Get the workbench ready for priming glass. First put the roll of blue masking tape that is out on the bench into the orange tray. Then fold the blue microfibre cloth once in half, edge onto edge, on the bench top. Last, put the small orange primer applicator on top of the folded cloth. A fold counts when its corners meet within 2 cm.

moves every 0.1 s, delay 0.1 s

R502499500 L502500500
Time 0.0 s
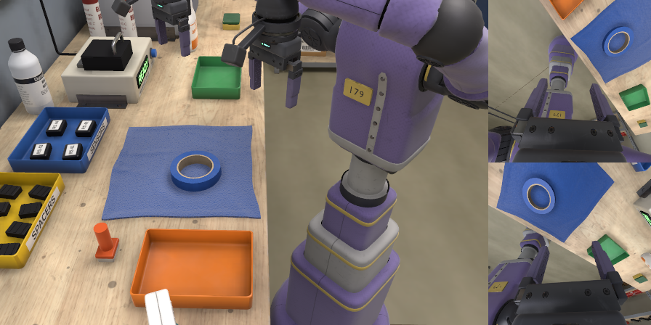C540 R464590454500600500431500572068e496560497 L512584397500600500431500572068e563547375

R504502498499499500500 L504502498
R506507496499496501496 L508505495500501500495
R509517491497492502500 L515512490500503500500
R513527485495488502495e495521504 L522520483500505500495
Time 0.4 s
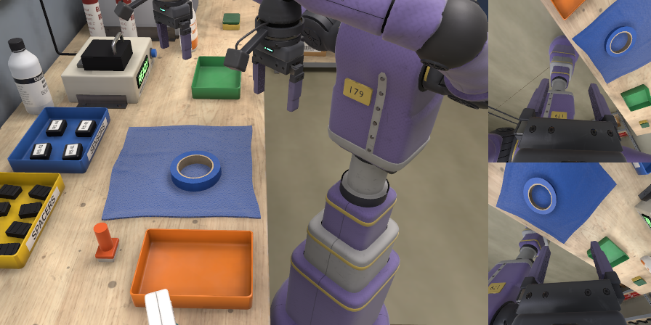C540 R465592452499600499428500569064e496561497 L513585395500600500432500573063e564547374

R516535480494484502500e494525503 L528525478500507500500
R518541477493481503496e496522503 L531528475500508500495
R519544476492480504500e498518503 L533530474500508500500
R520544476492480503495e497515500 L533531474500508500495
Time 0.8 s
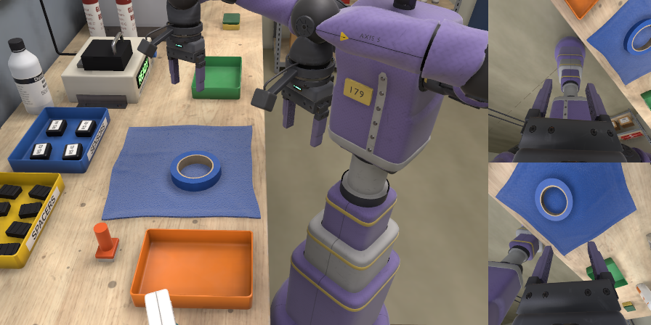C540 R471609443497599489413502549055e495570499 L525597385500600500440500580053e574552362

R520544476492480503500 L533531475500508500500
R520544476492480503497 L532531474500508499495
R519541477492481503500 L532531474500508499500
R517537479492482503500 L533531474499508499496
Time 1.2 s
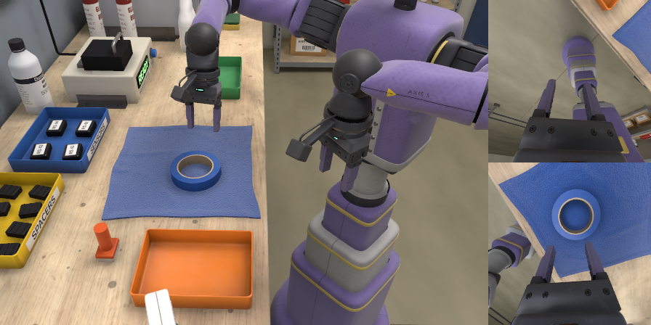C540 R479629432497597477402502521047e493575498 L539611374500600500450499587043e589561353

R514529484494486502500 L532529475499507500500
R509518490496491502500 L529526477500506500500e530516497
R505509495498495501500 L523521482500505499500e523511499
L515513489499504499500e512506500
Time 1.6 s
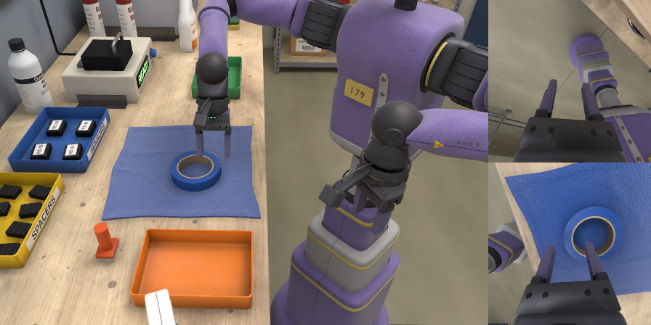C540 R484640426499595470400500503047e491577494 L551624364499600501460499591039e604570349

Re498503499 L508506495
L503502498
L501500500500500500500
hold
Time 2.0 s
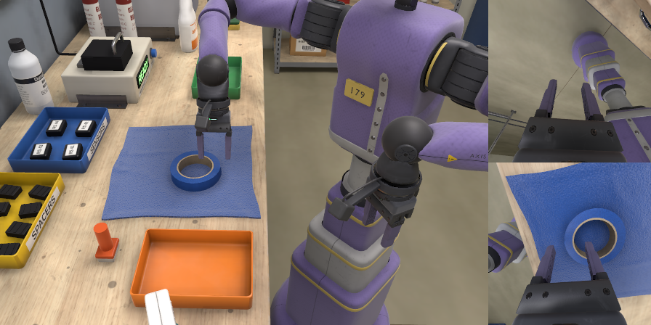C540 R484640426500595470400500502047e491578494 L554626361500600500462500592039e609572350

hold
hold
R502499501
R503499501 L502499501
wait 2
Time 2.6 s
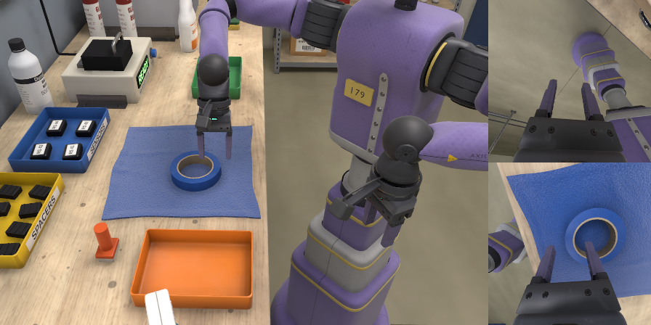C540 R485640426500595469400500502047e491578494 L554626361500600500462500593039e609572350

hold
R501504501
R501509501
R502516501
R502521501499500501500
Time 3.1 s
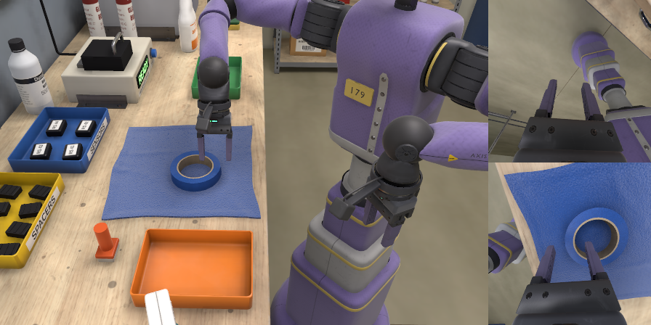C540 R485642426500595469400500502047e490579494 L554626361500600500462500593039e609572350

R501519501
R501512501
R501505501
R502501501
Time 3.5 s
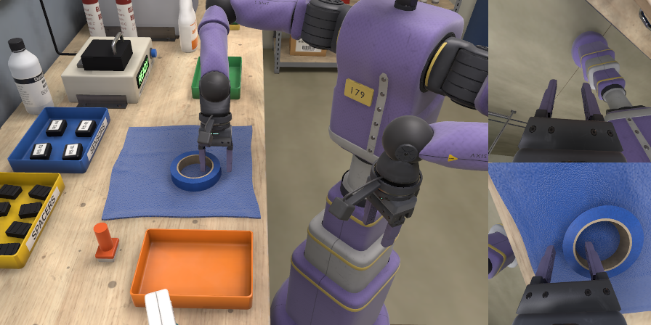C540 R485650426499595469400500502047e489581492 L554626361500600500462500593039e609572350

hold
R501499501500500500460
R501499501500500500460
R501499500500500500460
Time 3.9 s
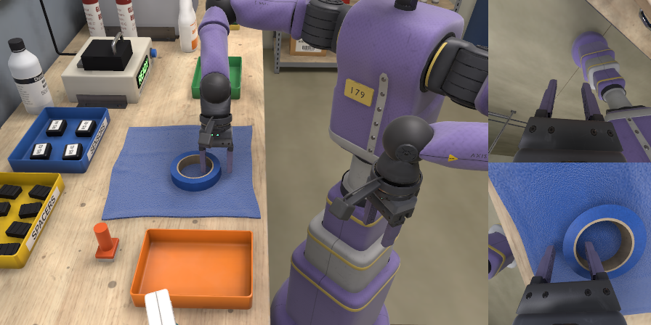C540 R485651426499595469400500502047e489581492 L554626361500600500462500593039e609572350

R501500500500500500466
hold
hold
hold
hold
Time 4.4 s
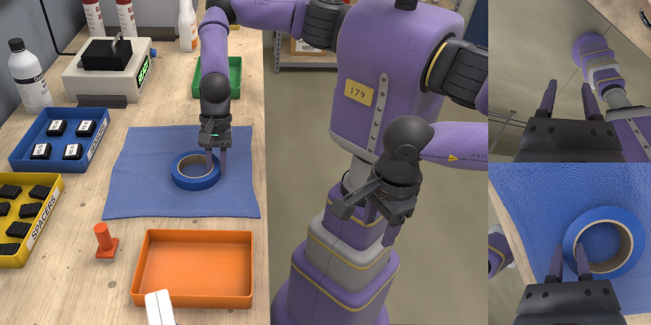C540 R485651426499595469400500502018e489581492 L554626361500600500462500593039e609572350

R501494501
R501487500
R501476497
R501468491
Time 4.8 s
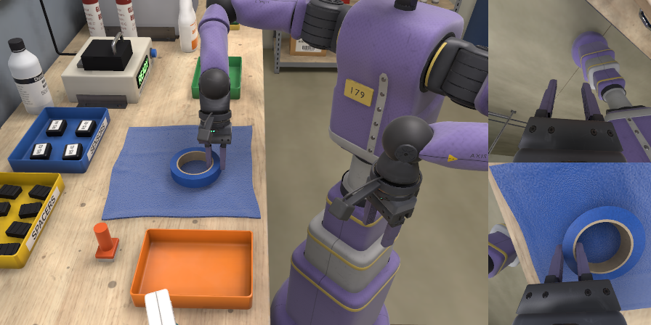C540 R485647426499595469400500502018e490581493 L554626361500600500462500593039e609572350

R502470477
R502479463
R501489455500500500500
R501497452
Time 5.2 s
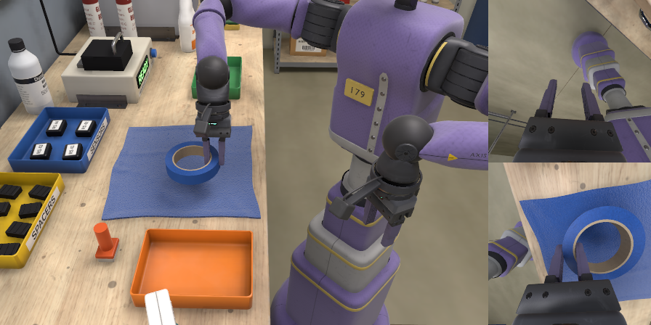C540 R485636414499595469400500502018e487576485 L554626361500600500462500592039e609572350

R502501452
R502501452
R502501453
R501501453
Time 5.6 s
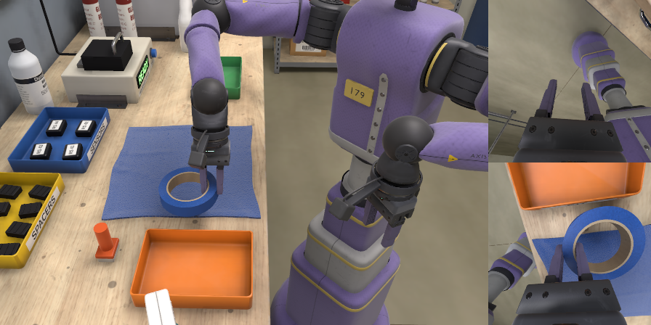C540 R485637392500595470400501502018e485575464 L554626361500600500462500593039e609572350

R501501452
R501502453
R500502457
R500501463
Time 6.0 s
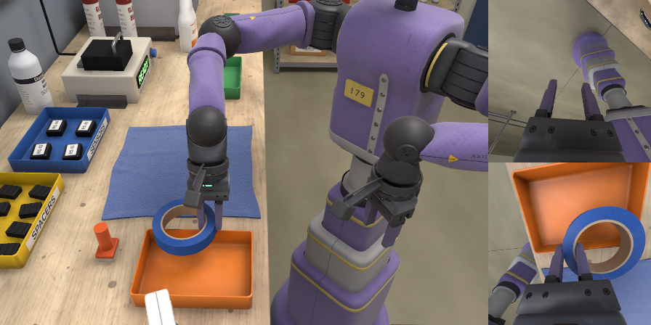C540 R485638371500595470400501502018e489578443 L554626361500600500462500593039e609572350

R501500475
R501500486
hold
R500500501
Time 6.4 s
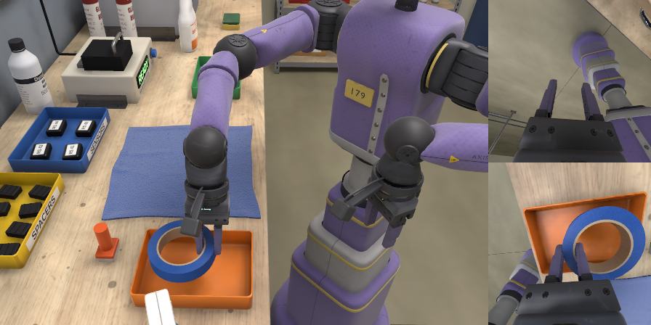C540 R486638360500595469400501502018e497582430 L554626361500600500462500593039e609572350

hold
hold
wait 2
R500499504
R500499505
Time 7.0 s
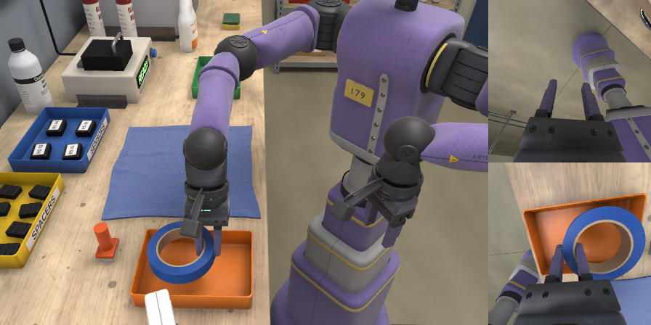C540 R485638360499595469400500502018e497582430 L554626361500600500462500593039e609572350

hold
hold
hold
R501503503
R501508503
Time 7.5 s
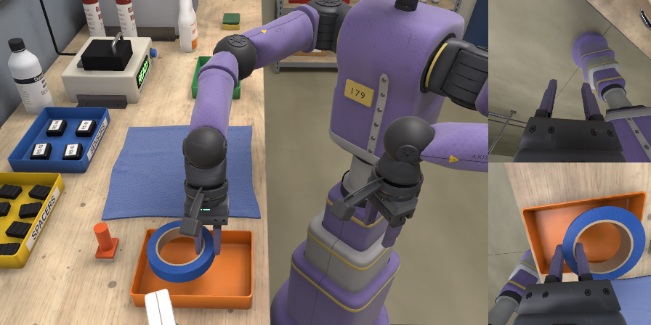C540 R485638361499595469400500502018e497582430 L554626361500600500462500593039e609572350

R501514502
R501519502
R501519502
R501515502
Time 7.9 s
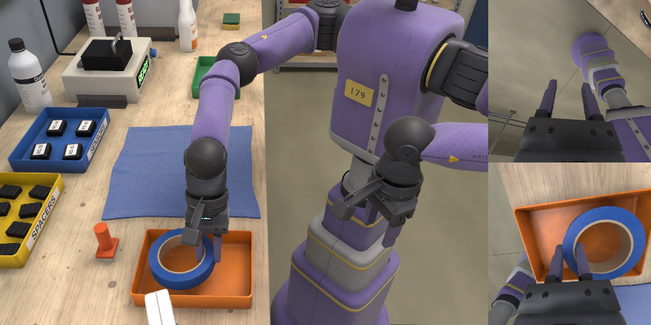C540 R485645361500595469400500502018e498586429 L554626361500600500462500593039e609572350

R501511503
R501507503500500501516
R502503503
hold
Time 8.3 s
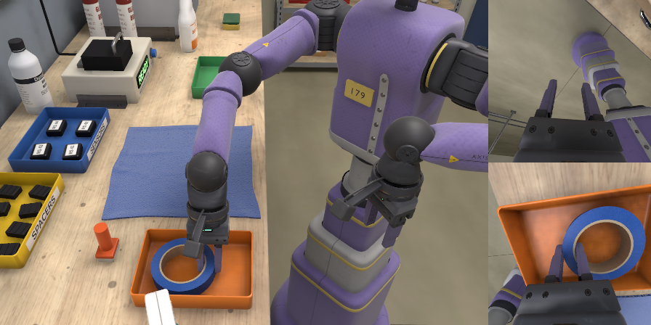C540 R485651361499595469400500502018e499590428 L554626361500600500462500593039e609572350

hold
hold
hold
R501497503 L500497502
R501491503e505500498 L500491502e498503499
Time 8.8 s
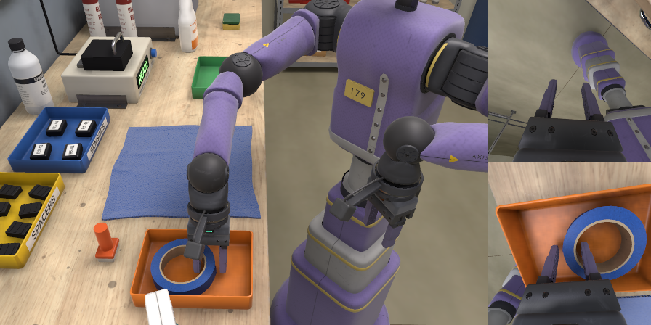C540 R485651361499595469400500502034e499590428 L554626361500600500462500593039e609572350

R501483503e507498499 L500484502e499501499
R501476503e507493499 L501478501e499495500
R502473504e506490499 L501473501e498492500
R501474503e507488498 L500474502e497490500
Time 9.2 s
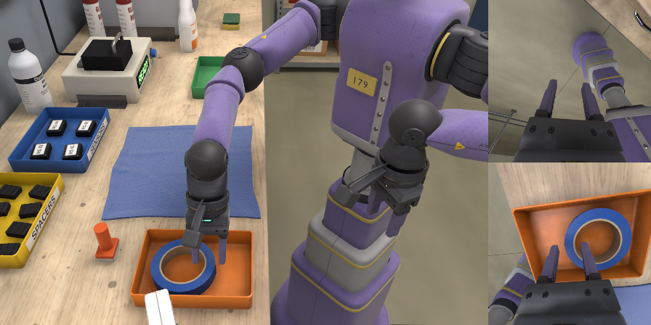C540 R485643360499595469400500502034e500588429 L554618361500600500462500592039e609571349

R501480503e508487496 L500480502e497489500
R501481503e508487496 L500481502e497489500
R501479503e508486496 L500480501e497489501
R502480503e509485495 L500480502e497489501
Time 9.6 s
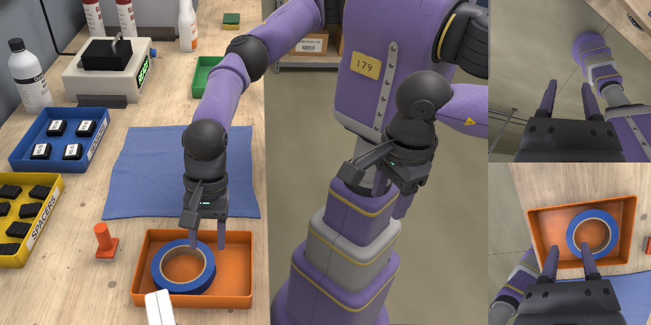C540 R485633361499595469400500502034e502582429 L554609361500600500462500593039e609566350

R502480503e510484494 L501481502e497490501
R502484503e511484493 L501484502e497492501
R502491503e510491493 L500491502e496498501
Re507498495 Le496503500
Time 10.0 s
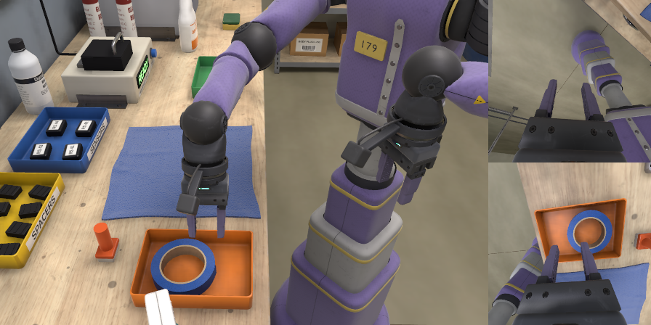C540 R485626360499595469400500502034e505576428 L554601361500600500462500592039e609562350

hold
hold
hold
R501498505500501500500
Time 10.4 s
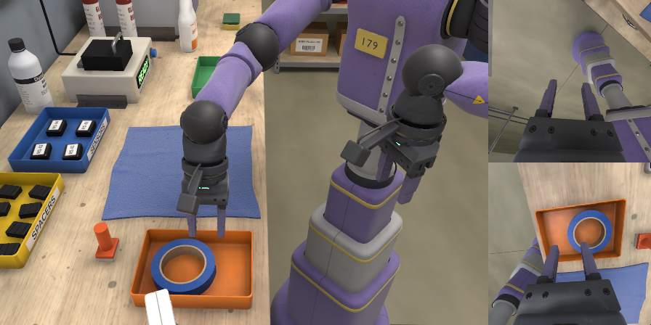C540 R485626360499595469400500502034e507576428 L554601361500600500462500593039e609562350

R502499509500503499500 L498501504
R503500515501505499500 L495504507500501500500
R504501527502511498500 L489508511500503500500
R507503538502516497500 L484511516500503500500
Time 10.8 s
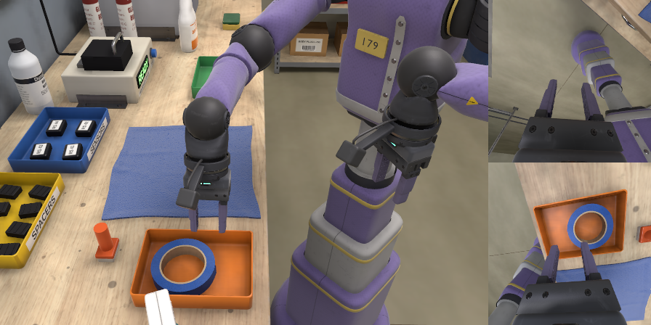C540 R486626364498596471400500509034e504578431 L553603362500600500463500593039e607563350

R508504547503520496500 L481515519499504500500
R509505553504523496500 L479517521499505500500
R510506555504524496500 L478518522500504500500
R510506554504525495500 L477518522500504501500
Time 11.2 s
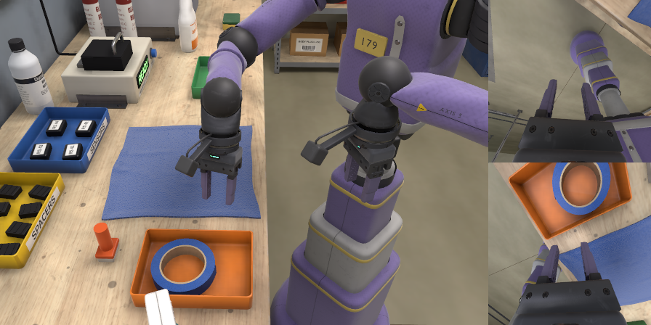C540 R489628385494597476408504539034e498587450 L544610370501600500469500595039e597567351

R510506554505525495500 L477519522500505501500
R510506554505525495500 L478519521500505500500
R510506554505525495500 L478519521500505500500
R511506554505524495500 L477518521500505501500
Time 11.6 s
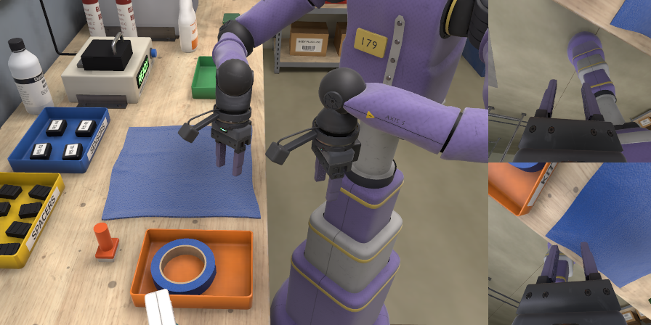C540 R493631408493598484430506571034e497591469 L533619379501600500476500597039e585573355

R511506554505524495500e502491542 L478518521500505501500
R511506554505525496503 L478518520500505501500
R511505554504525496500 L478519520500505501500
R511505553504524495500 L478519520500504501500
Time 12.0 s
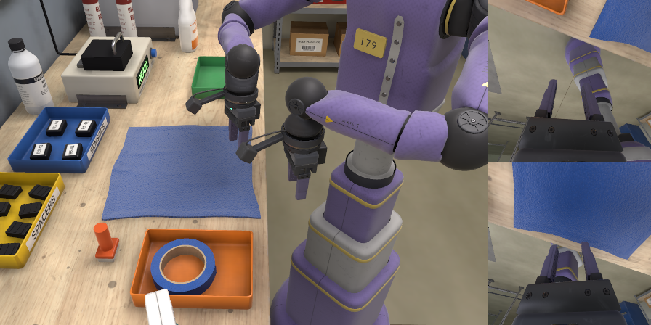C540 R497634431494600492460505592037e499587489 L523627389501600500483500599039e573578361

R511507552504523495500 L479519519500504501500
R511509550504521496500 L480520518500504501500
R509512543504516497500 L483520516500503501500
R508516537503510498500 L485521513500502501500
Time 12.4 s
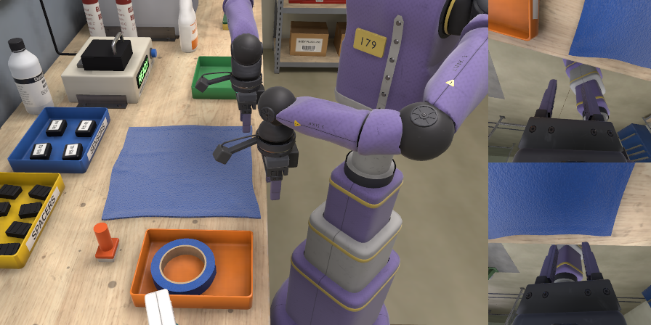C540 R501637453499600498492502600037e501572505 L513636397501600500489500599039e564582371

R507519531501505499500 L488522511
R506520528 L490522510
R505517521 L493517507
R505511514 L496511505
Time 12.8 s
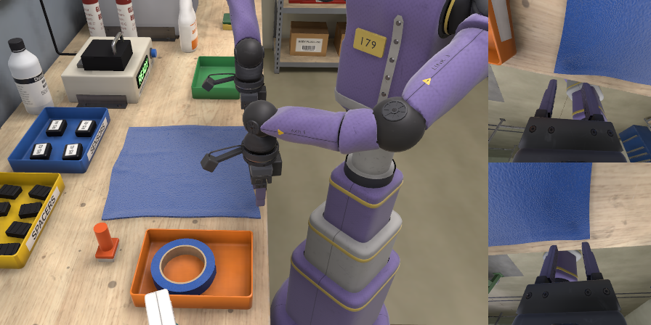C540 R504646466500600500499500600037e502563509 L507646402501600500490500600039e558586380

R504505507 L499505502
hold
hold
hold
